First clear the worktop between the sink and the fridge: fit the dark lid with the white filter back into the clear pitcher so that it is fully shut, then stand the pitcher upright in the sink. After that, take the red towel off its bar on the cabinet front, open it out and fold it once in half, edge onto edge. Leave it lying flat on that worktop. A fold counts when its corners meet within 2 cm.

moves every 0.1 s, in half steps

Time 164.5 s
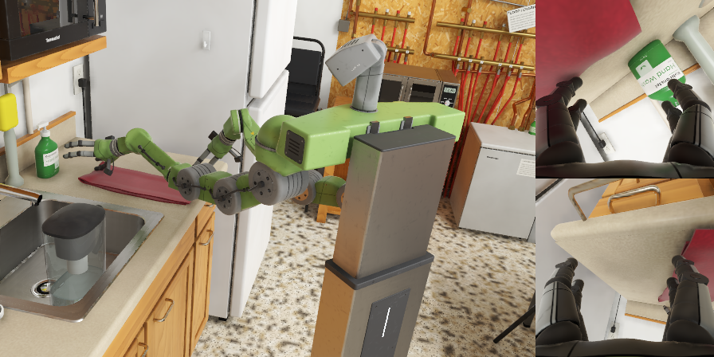C524 R466691692456580540458521412126t518426647i518574647m482574647r482426647e551678633 L361689674416544533446445437119t519568647i518433646m482433647r482567647e469666599

hold
R503500500
hold
R503500503
hold
R503498500
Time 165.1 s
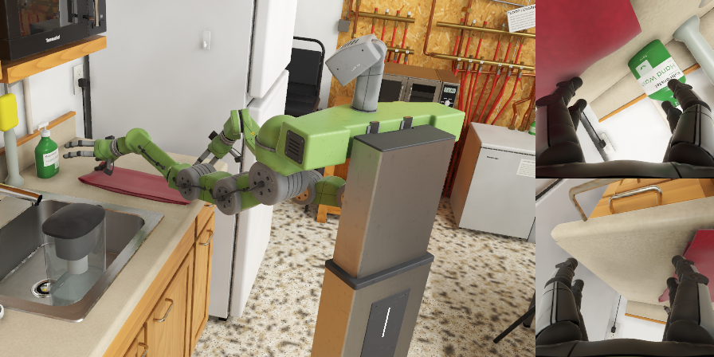C524 R466691693456580540458521412126t518426647i518574647m482574647r482426647e552678633 L361689674416544533446445437119t519568647i518433646m482433647r482567647e469666599

hold
R503498497
R508498494 Li500498501
R513498487
R519500480
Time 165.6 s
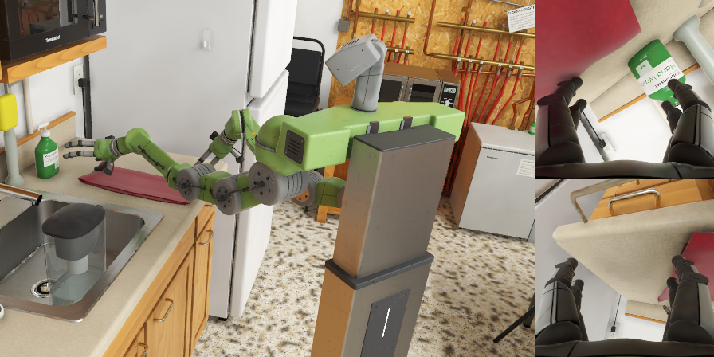C524 R467691692456580540458521412126t518426647i518574647m482574647r482426647e553679632 L361688674416544533446445437120t519568647i518432647m482433647r482567647e469666599

R523500475
R525500474 Li500499499
R522502474500500500500
R515506482
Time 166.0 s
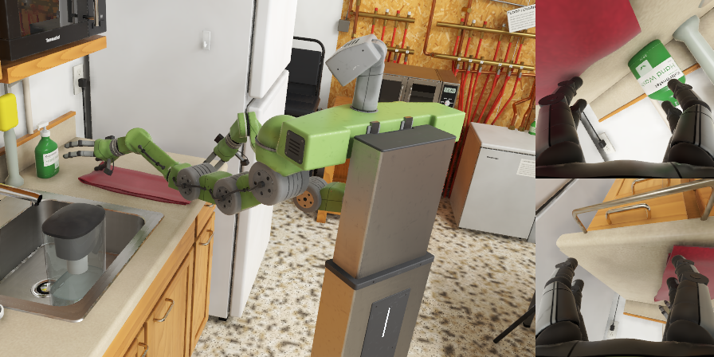C524 R472691686456580540458521412126t518426647i518574647m482574647r482426647e556683628 L361688674417544533446445437119t519568647i518433647m482433647r482567647e469666599

R510510488
R504510493 Li500498499
R503510497
R501508498
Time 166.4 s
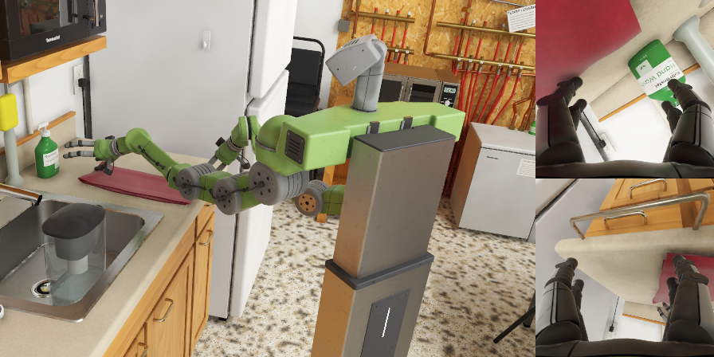C524 R473694684456580540458521412126t518426647i518574647m482574647r482426647e558685627 L361689674416544533446445437119t519568647i518433647m482433647r482567647e469666599

R503508500
R503506500
hold
R501500498
hold
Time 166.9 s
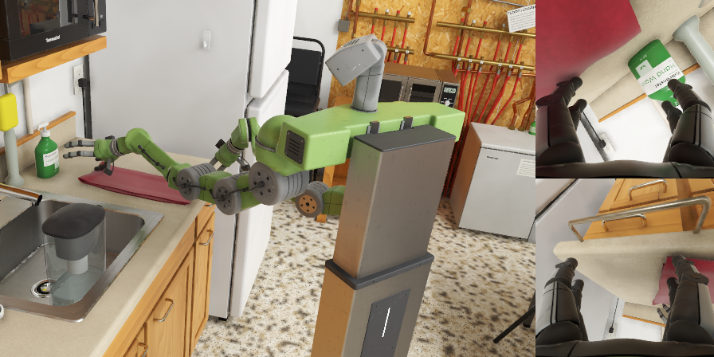C524 R473695684456580540458521412126t518426647i518574647m482574647r482426647e558686627 L361688674416544533446445437120t519568647i518432647m482433647r482567647e469666599

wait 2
R503500500
hold
R502502501i500499500
R499502502
R499500504
R498500506i500499500
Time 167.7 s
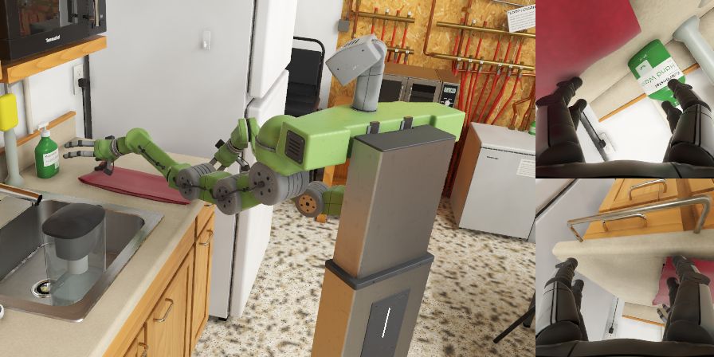C524 R473695684456580540458521412126t518426647i518574646m482574647r482426647e558685627 L361688674416544533446444437120t519568647i518432647m482433647r482567647e469666599

R498500506
R498500506
R499500507
R501500506
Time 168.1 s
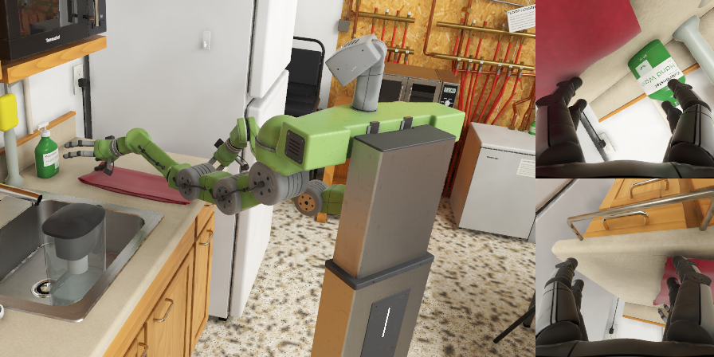C524 R472695686456580540458521412126t518426647i518574646m482574647r482426647e557685628 L361688674416544533446444437120t519568647i518432647m482433647r482567647e469666599

R499500504
R499500504
Ri500498501
hold
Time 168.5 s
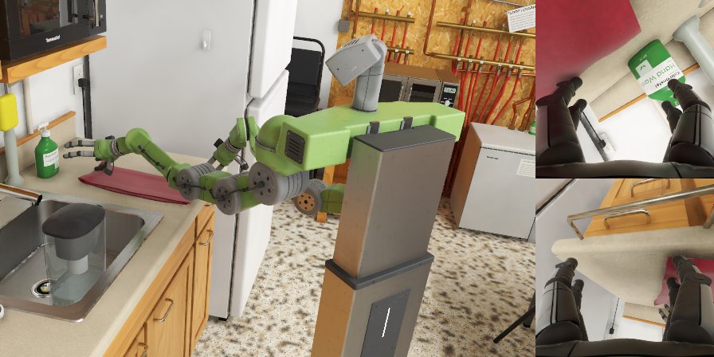C524 R471695687456580540458521412126t518426647i518575646m482574647r482426647e557684629 L361688674416544533446444437120t519568647i518432647m482433647r482567647e469666599

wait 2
R499500502
R496500505
R496500505
R496500505i500498502
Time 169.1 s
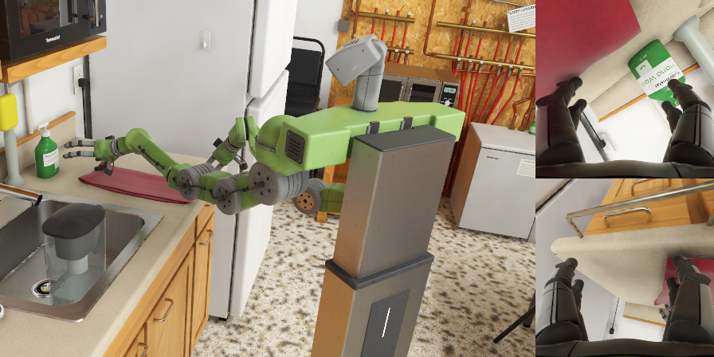C524 R471695687456580540458521412126t518426647i518574646m482574647r482426647e556684629 L361688674416544533446444437120t519568647i518432647m482433647r482567647e469666599

R496500505
R496500505
Ri500497501
hold
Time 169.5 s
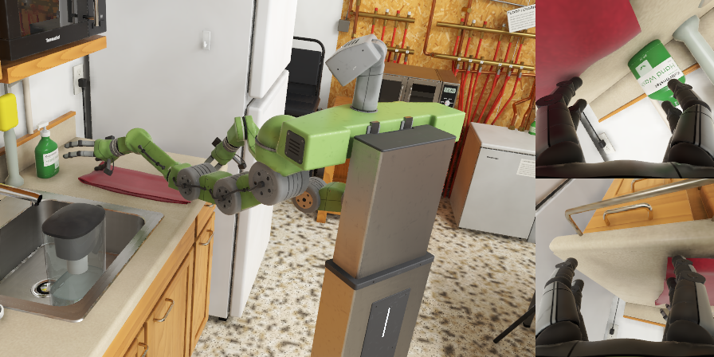C524 R469695688456580540458521412126t518426647i518574647m482574647r482426647e555683630 L361688674416544533446444437120t519568647i518432647m482433647r482567647e469666599

Ri500497500
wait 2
R502496501 L503500497
R502492501 L503496497
R503488500 L503492497
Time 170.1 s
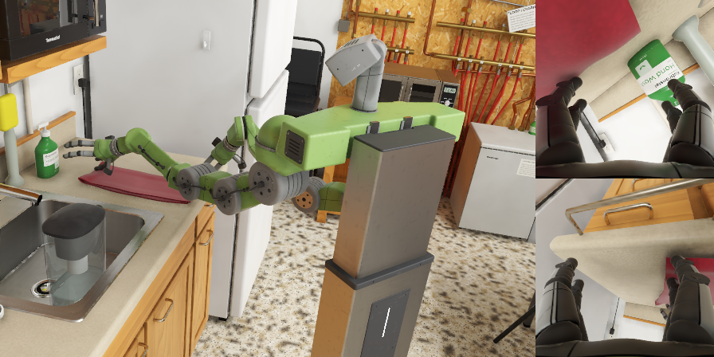C524 R469695688456580540458521412126t518426647i518572647m482574647r482426647e555683630 L361688674416544533446444437120t519568647i518432647m482433647r482567647e469666599

R504482501i500501500 L504486498i500499499
R504474508 L508474496
R502472517500498503500 L509466495
R496480530499494504500i500501500 L511462493i500501501
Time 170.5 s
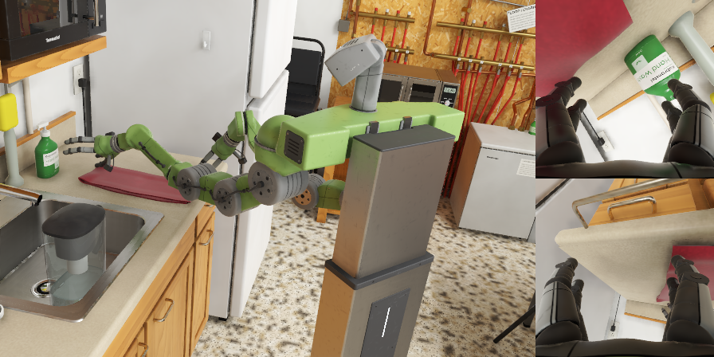C524 R469690690455580540458521412126t518426647i518573647m482574647r482426647e554681631 L362684673416544533446444437121t519568647i518431646m482433647r482567647e469666598

R487494544499488504500 L514462493i500501501
R481500554499484507500 L511470496
R480504556499482507500 L507482498
R483504548499484507500 L504488498
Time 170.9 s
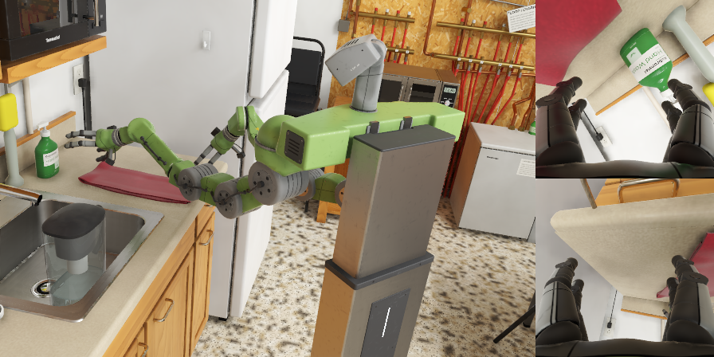C524 R465690699449579535466519408126t518426647i518574647m482574647r482426647e553676639 L363679672416544532446444437120t519568647i518432647m482433647r482567647e470666598

R489502535501488506500 L503492497
R496500517
hold
hold
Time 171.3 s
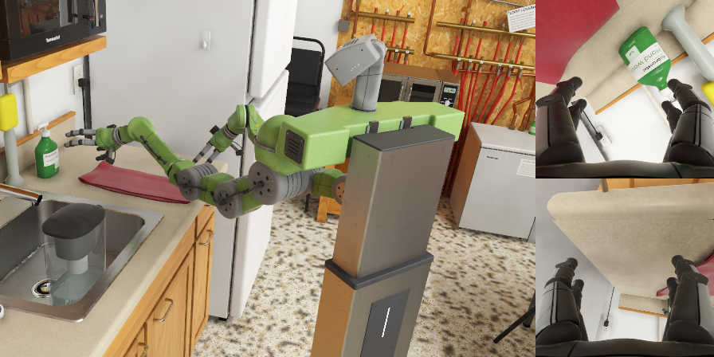C524 R463691706445578531472518406126t518426647i518574647m482574647r482426647e552675643 L363678672416544532446444437120t519568647i518432647m482433647r482567647e470666598

hold
hold
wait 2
L506496499
hold
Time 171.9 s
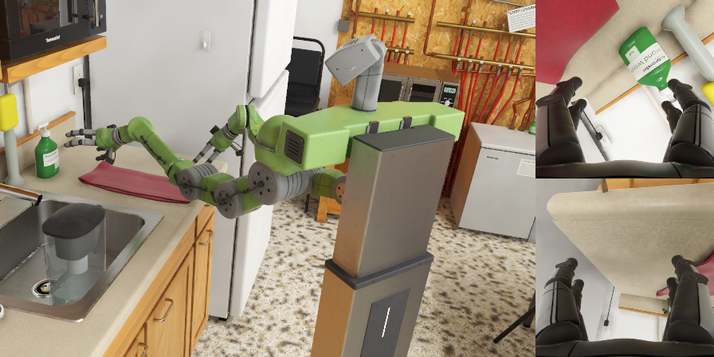C524 R463691706445577531472518406126t518426647i518574647m482574647r482426647e552675642 L363678672416544532446444437120t519568647i518432647m482433647r482567647e470666598

hold
hold
R511496493
R520494488
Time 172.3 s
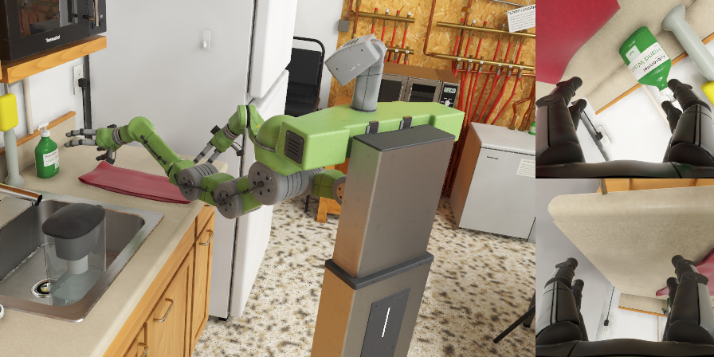C524 R463691705445577531472518406126t518426647i518574647m482574647r482426647e553675642 L364678672416544532446444437120t519568647i518432647m482433647r482567647e470666598

R533494483499500502500
R539494481
R535494483
R527494486
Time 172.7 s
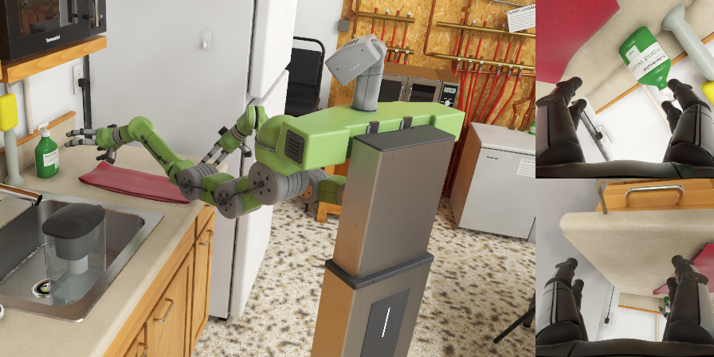C524 R471689701444577531472517406126t518426647i518574647m482574647r482426647e557680640 L364678672416544532446444437120t519568647i518432647m482433647r482567647e470666598

hold
hold
R501498498
hold
hold
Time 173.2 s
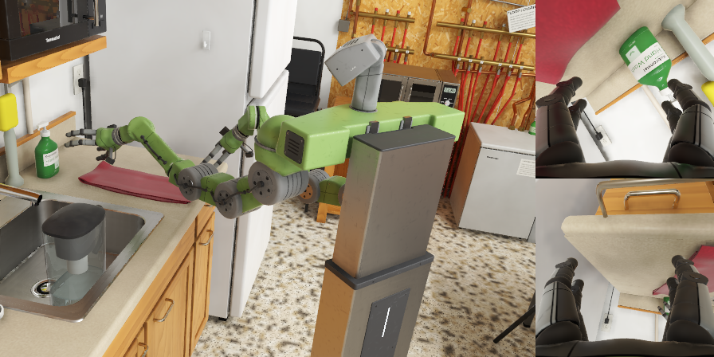C524 R471689701445577531472517406126t518426647i518574647m482574647r482426647e558680639 L364678672416544532446444437120t519568647i518432647m482433647r482567647e470666598

hold
L516496493501502498500t500505500i500494500m500494500r500506500
L531494487502504494500t500506500m500493500r500507500
L551494480503504490500i500495500m500495500
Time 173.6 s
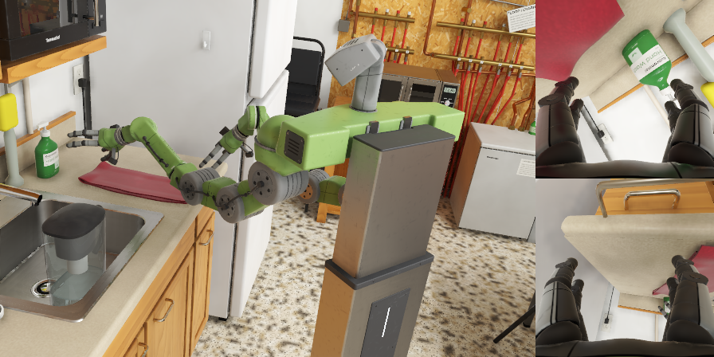C524 R471689701445577531472517406126t518426647i518574647m482574647r482426647e558680639 L368677671418546534443446437126t519573647i518427646m482426646r482574647e472668597

L568490471506506487500
L586490465507508482500
L599486460507510480500
L604486459508510478500
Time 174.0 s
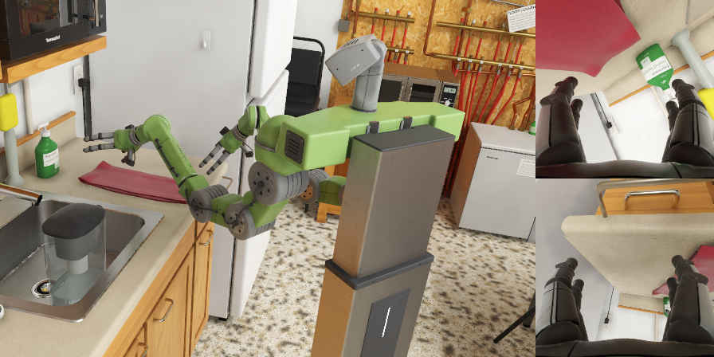C524 R471689701445577531472517406126t518426647i518574647m482574647r482426647e558680639 L384676664426553541435456438126t519574647i518426647m482426647r482574647e479678590

L604490459508510478500
L603494461506512477500
L599500463505512478500
L594508462504510480500
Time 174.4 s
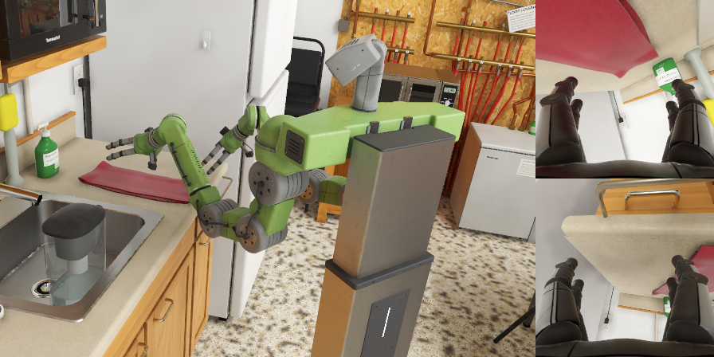C524 R471689701445577531472517406126t518426647i518574647m482574647r482426647e558680639 L409675655439561551423471442126t519574647i518426647m482426647r482574647e488685582

L594514462501510480500
L593518463501510480500
L592520465500512482500
L590522463500512482500
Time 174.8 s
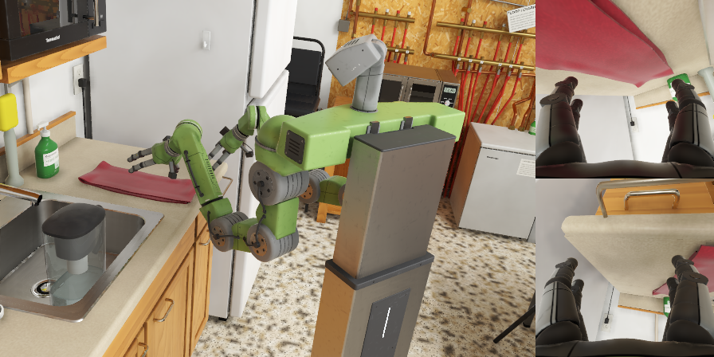C524 R471689701445577531472517406126t518426647i518574647m482574647r482426647e558680639 L426679648450567555417481448126t519574647i518426647m482426647r482574647e496690574

L590522463500510482500
L593522463500510482500
L590522463500512482500e540514458
L579520467501510483500e538512461
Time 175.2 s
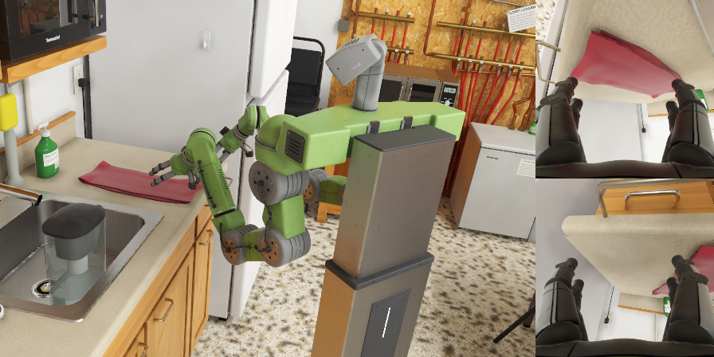C524 R471689701444577531472517406126t518426647i518574647m482574647r482426647e558680639 L448684640465572560411494455126t519574647i518426647m482426647r482574647e505695565

L568516471502508486500e531510466
R503500500 L551514480501506490500e521508478
L533508488499504492500e513504487
L518504494e504500495
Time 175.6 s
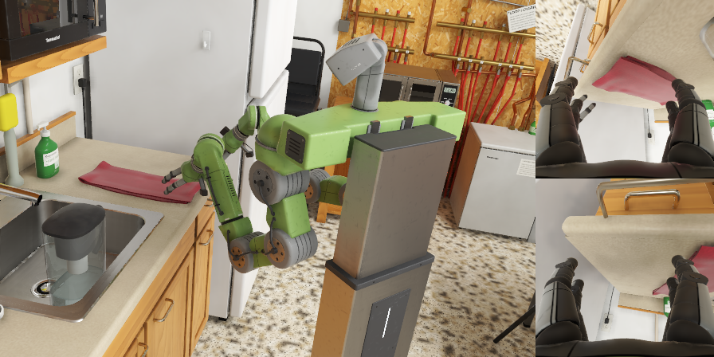C524 R472689701444577531472517406126t518426647i518574647m482574647r482426647e558680639 L457687636472574561409500458126t519574647i518426647m482426647r482574647e511696559

Le500500500
L503500500500502500500
hold
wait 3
L501500498
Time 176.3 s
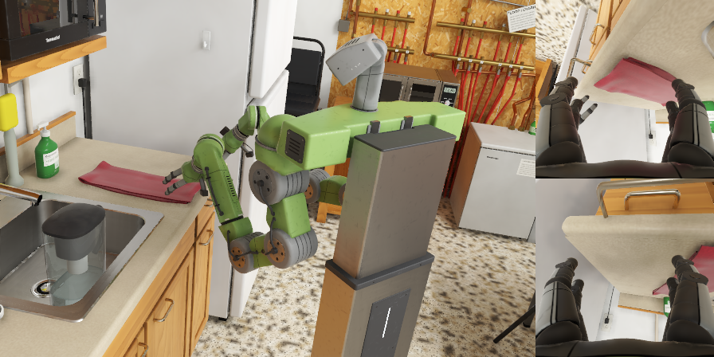C524 R472689701445577531472517406126t518426647i518574647m482574647r482426647e558680639 L458687636472574561409500459126t519574647i518426647m482426647r482574647e511697559

hold
hold
L501498498
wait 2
R508494499 L503490497
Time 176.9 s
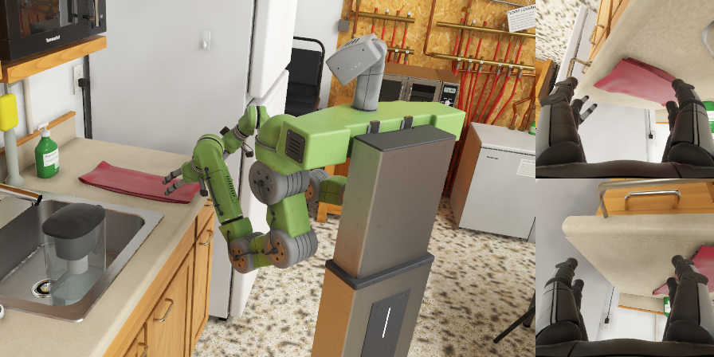C524 R472689701445577531472517406126t518426647i518574647m482574647r482426647e558680639 L458687636472574561409500459126t519574647i518426647m482426647r482574647e511697559

R518488500499504502500 L504480495
R531478500500508503500 L508464494
R543470502500510503500 L511450493
R553462502500512503500 L512436492
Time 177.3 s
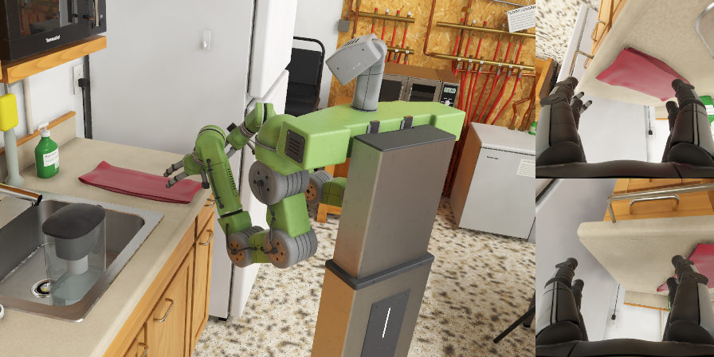C524 R477685701445576533467517407126t518426647i518574647m482574647r482426647e560681639 L459680635472574561409500459126t519574647i518426647m482426647r482574647e509693560

R560458503499514504500 L512428492
R563454503499516504500 L512424489
R563456503499516504500 L512426489
R557460503500514503500 L510434491
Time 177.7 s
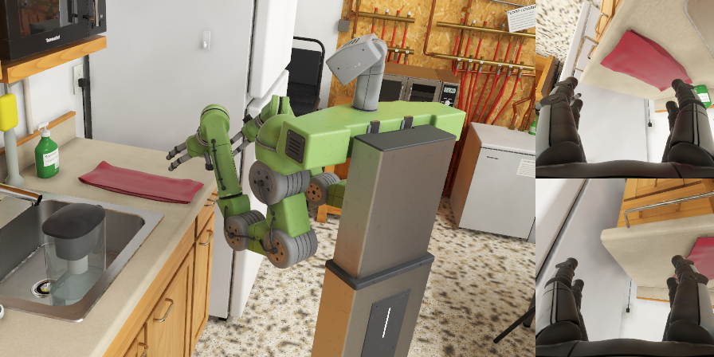C524 R492675702446574540455514412126t518426647i518574647m482574647r482426647e565681638 L461663633472574561409500459126t519574647i518426647m482426647r482574647e506683564

R547466503500510503500e506496502 L511446493e488462514
R534476503499508502500e502498507 L508460494e490474512
R522484502499506502500 L505474497e492484509
R510490501 L503488497
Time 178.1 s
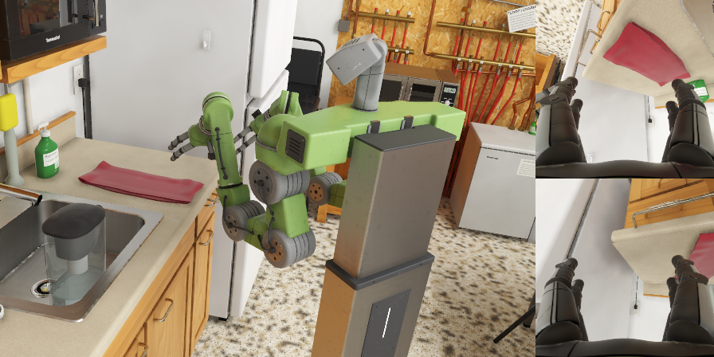C524 R498670703447573543450513415126t518426647i518574647m482574647r482426647e567681639 L462655632472574561409500459126t519574647i518426647m482426647r482574647e505676566

L501496498
hold
hold
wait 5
Re507496495
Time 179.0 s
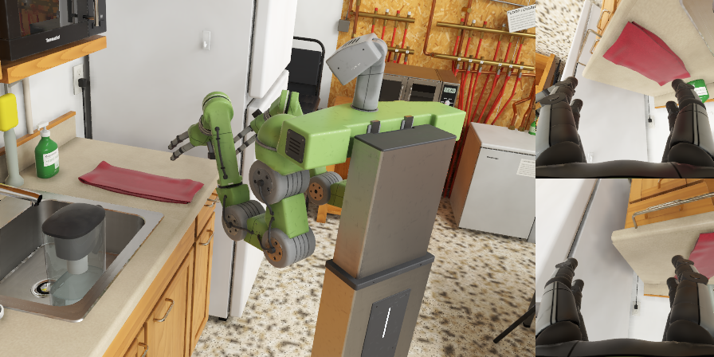C524 R498670703447574543450513415126t518426647i518574647m482574647r482426647e567681639 L462655632472574561409500459126t519574647i518426647m482426647r482574647e505676566

hold
hold
hold
hold
